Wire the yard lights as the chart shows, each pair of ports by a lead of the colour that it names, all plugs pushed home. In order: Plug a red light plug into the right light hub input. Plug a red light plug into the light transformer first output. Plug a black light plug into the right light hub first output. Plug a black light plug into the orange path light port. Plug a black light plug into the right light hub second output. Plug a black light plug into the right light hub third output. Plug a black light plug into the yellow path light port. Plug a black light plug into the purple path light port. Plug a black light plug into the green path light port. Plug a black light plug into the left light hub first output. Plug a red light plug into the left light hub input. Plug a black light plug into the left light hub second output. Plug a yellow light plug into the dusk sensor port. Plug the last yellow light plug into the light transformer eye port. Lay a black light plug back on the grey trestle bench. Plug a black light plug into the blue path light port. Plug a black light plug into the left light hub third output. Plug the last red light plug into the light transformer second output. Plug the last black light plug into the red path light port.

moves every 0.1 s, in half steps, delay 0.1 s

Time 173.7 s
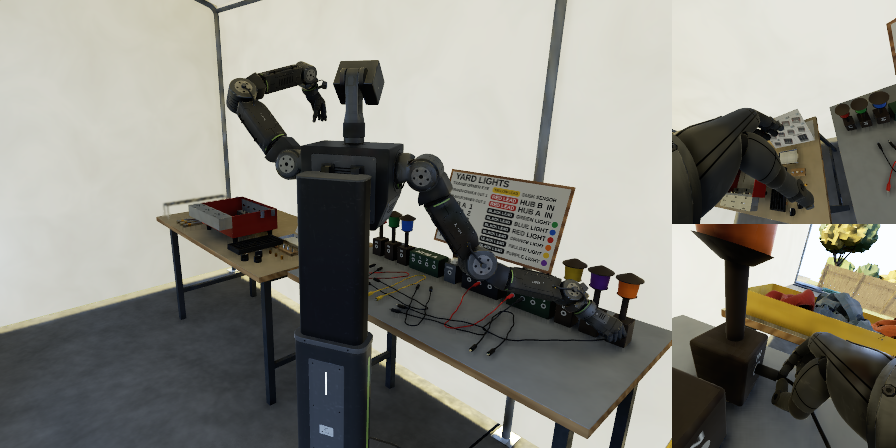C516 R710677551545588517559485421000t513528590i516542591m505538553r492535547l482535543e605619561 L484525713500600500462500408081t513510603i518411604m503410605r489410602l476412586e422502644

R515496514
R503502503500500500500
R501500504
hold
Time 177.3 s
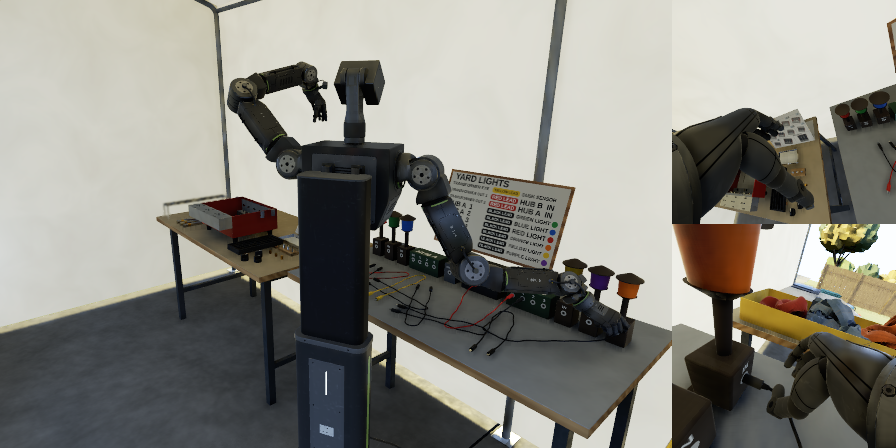C516 R706669549545588517559485421015t514520591i514559591m505537563r492534556l482533550e598622557 L485525714500600500462500408081t513510603i518411604m503410605r489410602l476412586e422502644

R479494494504484501500
R473494494507478502500
R468494493508472504500
R465492494510468505500
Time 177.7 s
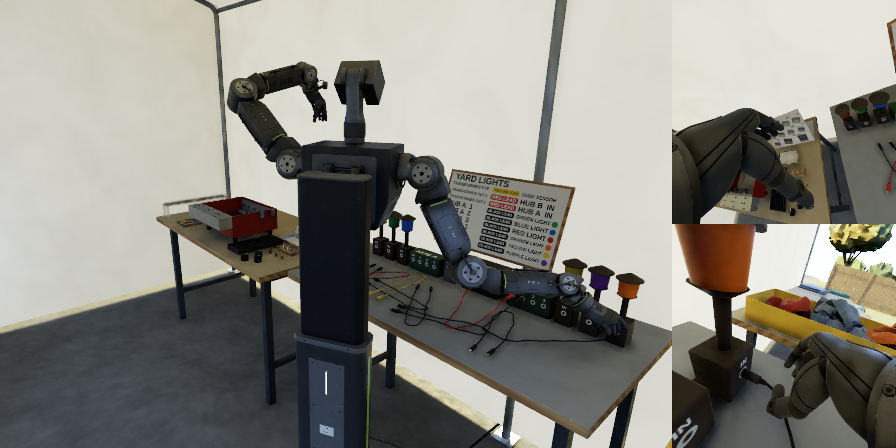C516 R703669549543588522565487425015t514520591i514559591m505537563r492534556l482533550e595623552 L485525714500600500462500408081t513510603i518411604m503410605r489410602l476412586e421502644

R462492493510464505500
R461492496510464505500
R458492494508462506500
R456492495508462506500
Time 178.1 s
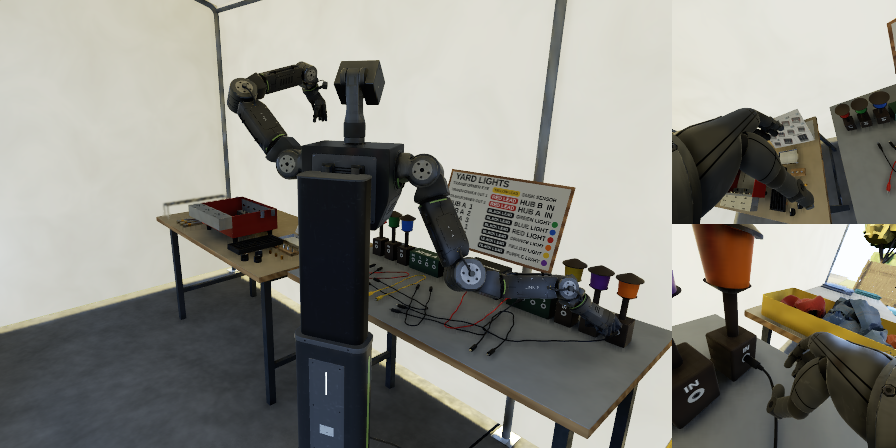C516 R696667548533587536581493441015t514520591i514559591m505537563r492534556l482533550e588619536 L485525714500600500462500408081t513510603i518411604m503410605r489410602l476412586e422502644

R456492495508462506500
R458492494506462505500
R460494494506462505500e500436420
R461496496503460503500e508430426
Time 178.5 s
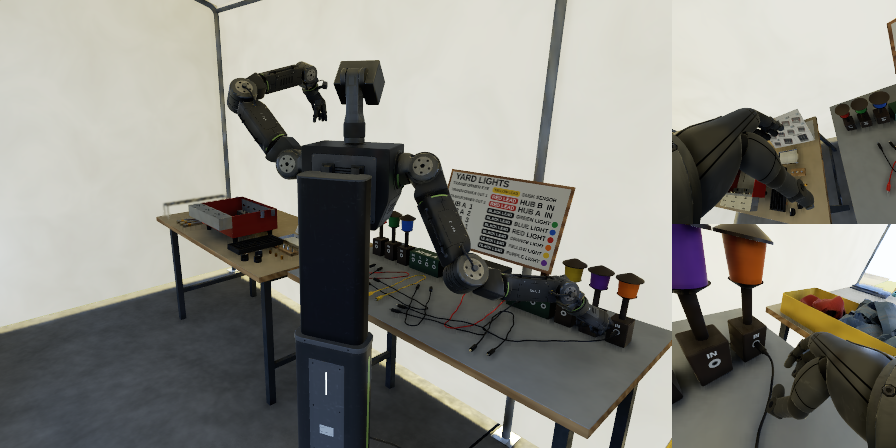C516 R689667548523587544591497458015t514520591i514559591m505537563r492534556l482533550e586614526 L484525714500600500462500408081t513510603i518411604m503410605r489410602l476412586e422502644

R461498497503460501500e513430435
R463500497501460502500
R466500498501462502500
R468500498500462500500
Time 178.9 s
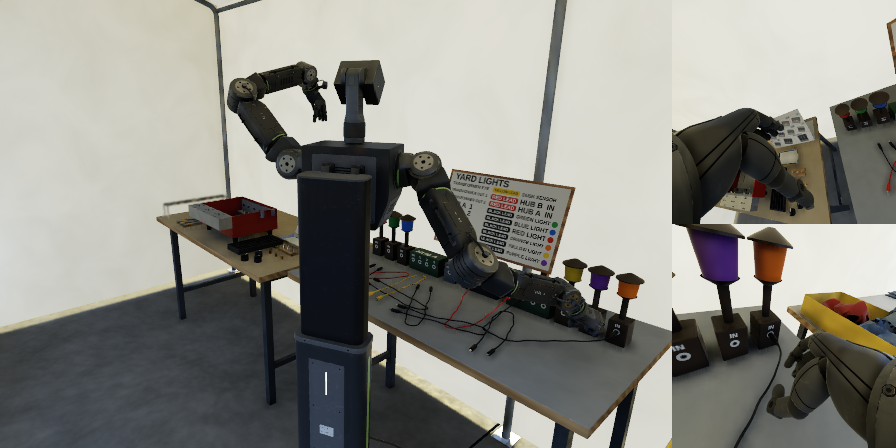C516 R682666548510587549598499481015t514520591i514559591m505537563r492534556l482533550e587602514 L484525714500600500462500408081t513510603i518411604m503410605r489410602l476412586e422502644

R468500500500462500500
R468500504502462499500
R466498505502462499500
R466498505502462499500
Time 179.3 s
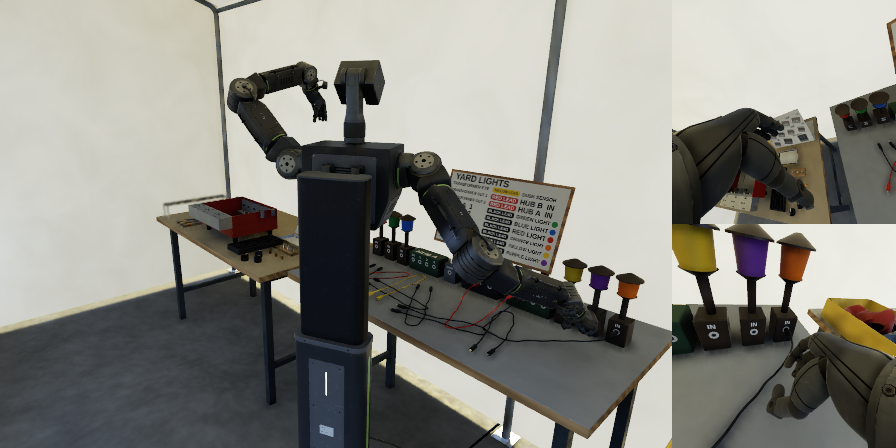C516 R676667548499587550600499504015t514520591i514559591m505537563r492534556l482533550e588599512 L485525714500600500462500408081t513510603i518411604m503410605r489410602l476412586e422502644

R466498505500460500500
R466498505500460500500
R467498502500462500500
R467500502500462500500
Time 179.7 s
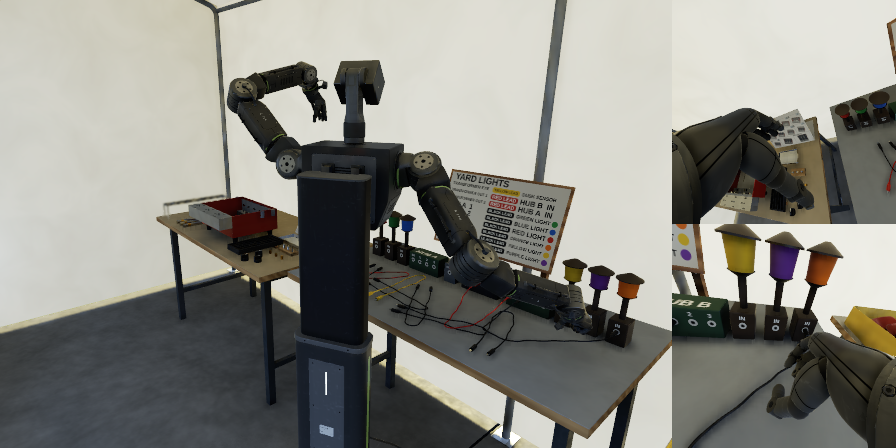C516 R670666549488587548596499527015t514520591i514559591m505537563r492534556l482533550e586601513 L484525714500600500462500408081t513510603i518411604m503410605r489410602l476412586e422502644

R467500502500462500500
R468498504500462500500
R468498504500462500500
R468498506501462502500
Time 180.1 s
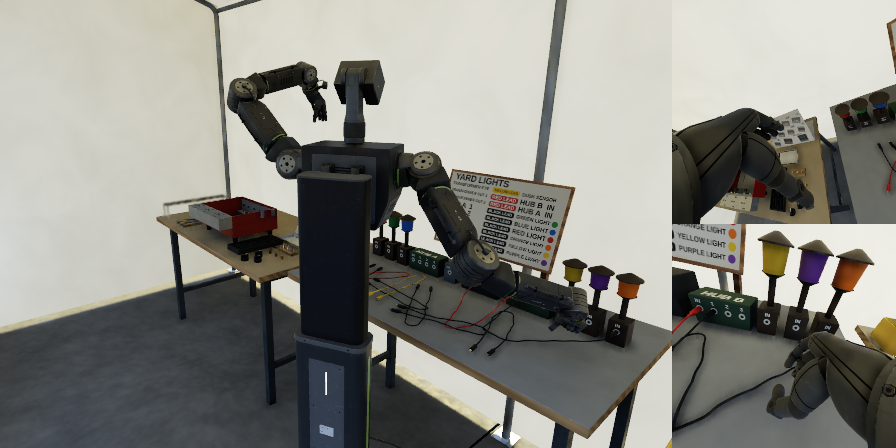C516 R664667549477587544588499548015t514520591i514559591m505537563r492534556l482533550e587602514 L485525714500600500462500408081t513510603i518411604m503410605r489410602l476412586e422502644

R468500504501462502500
R470498503500462500500
R470498503500462500500
R472496505500462500500e523488499
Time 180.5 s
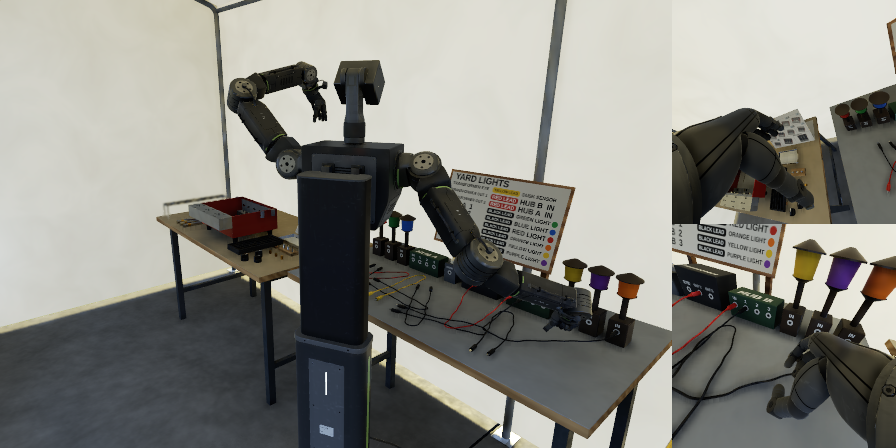C516 R658666550467587538575499567015t514520591i514559591m505537563r492534556l482533550e590601514 L485525714500600500462500408081t513510603i518411604m503410605r489410602l476412586e422502644

R472496505500460500500
R471498503500462500500
R473498502500462500500
R474500504498462501500e527484504
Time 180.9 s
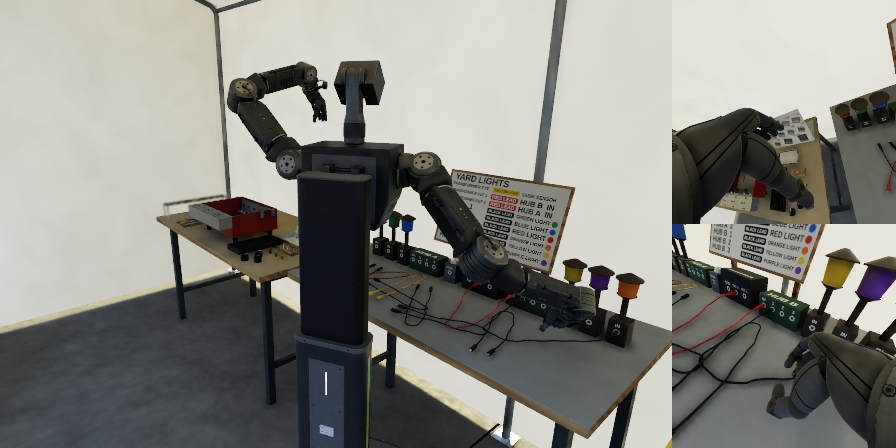C516 R653666550459587528555498584015t514520591i514559591m505537563r492534556l482533550e594599514 L485525714500600500462500408081t513510603i518411604m503410605r489410602l476412586e422503644

R472500505498462501500e532476500
R471500503498462501500e533470498
R471502501501462502500e533472498
R473504500501462502500e534474502
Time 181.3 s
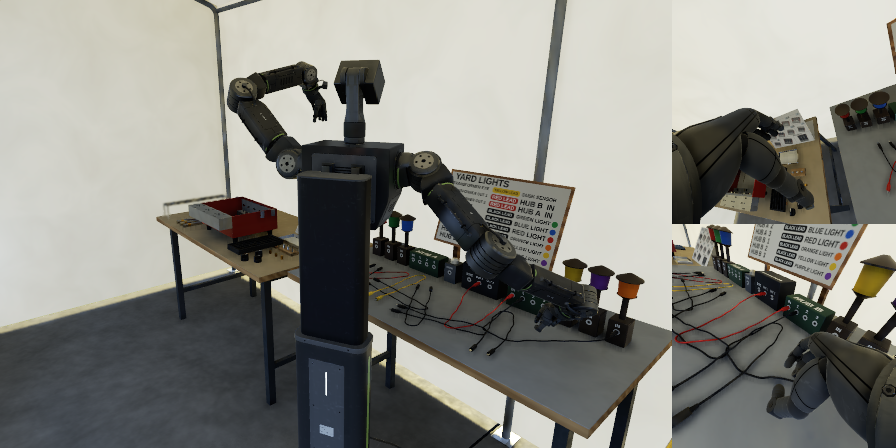C516 R648666550454587517534499594015t514520591i514559591m505537563r492534556l482533550e599595514 L485525714500600500462500408081t513510603i518411604m503410605r489410602l476412586e421502644

R473504500501462502500e535474504
R471504503500462500500e533474504
R471504501500462500500e531474505
R470504503500462500500e532474507
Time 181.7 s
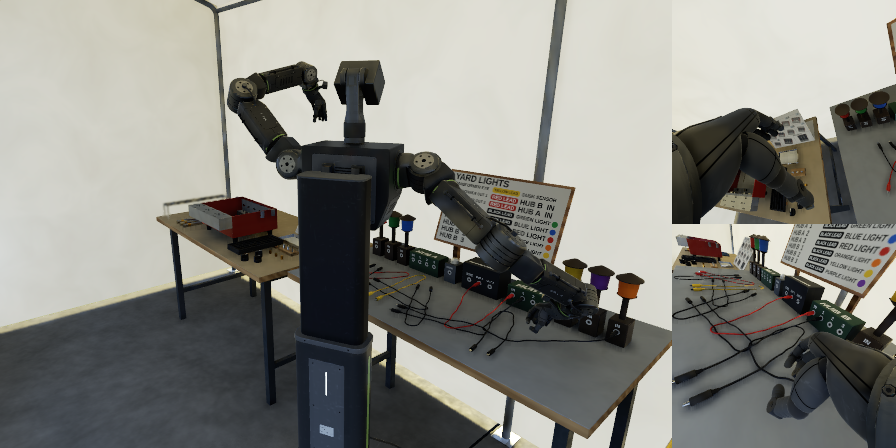C516 R644667550451587508514499599015t514520591i514559591m505537563r492534556l482533550e603591515 L485525714500600500462500408081t513510603i518411604m503410605r489410602l476412586e422502644

R470506503500462500500e533474511
R470508503500462500500e533476513
R471510503500462500500e534478514
R471512503500462500500e535480516
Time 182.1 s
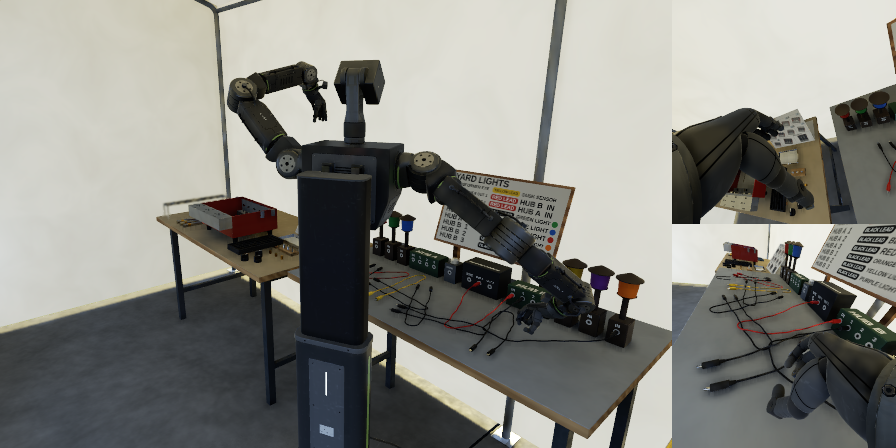C516 R638669550450587496491499600015t514520591i514559591m505537563r492534556l482533550e609587516 L485525714500600500462500408081t513510603i518411604m503410605r489410602l476412586e421502644

R471512501500462500500e533482519
R473512500500462500500e527488519
R475512500500462500500e528488521
R475512500500462500500e528488523
